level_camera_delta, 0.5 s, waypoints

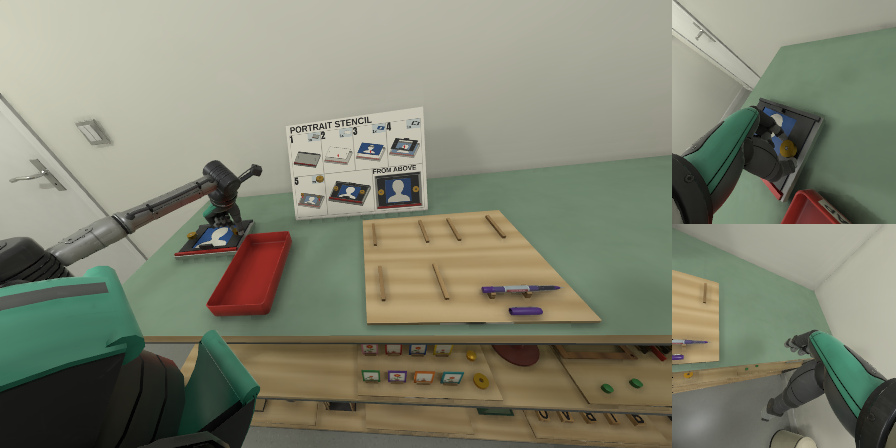R 433 167 111, 0 100 0, 65 0 76, 96, tips 15 -12 123, 21 106 124, 4 106 125, -13 107 122, -28 104 102. L -363 370 545, 0 100 0, 81 0 -58, 18, tips 15 -23 124, 15 -68 125, 7 -45 68, -10 -41 60, -21 -41 54. Base. Head 41 26. Camera 408, -8 58 81, 99 14 0

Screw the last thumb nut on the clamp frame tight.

R500500500t500500500 L500500500500500500482t498480496i503520495m500500501r500500502l500500501 B500500500 E499500
